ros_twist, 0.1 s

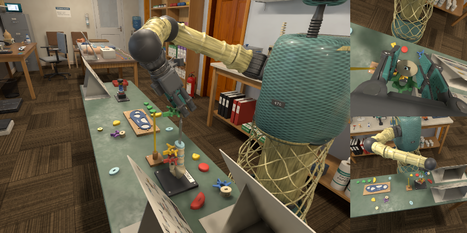R 693 -94 1059, -55 10 -83, 18 98 0, 45. Base. Camera 1103 365 1316, -57 -70 -44, -78 62 3

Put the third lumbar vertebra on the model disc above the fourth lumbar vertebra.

twist: {linear: {x: 0.000, y: -0.004, z: -0.028}, angular: {x: 0.00, y: 0.00, z: 0.00}}
gripper: {position: 0.035}
cmd_vel: {linear: {x: 0.000, y: 0.000}, angular: {z: 0.00}}
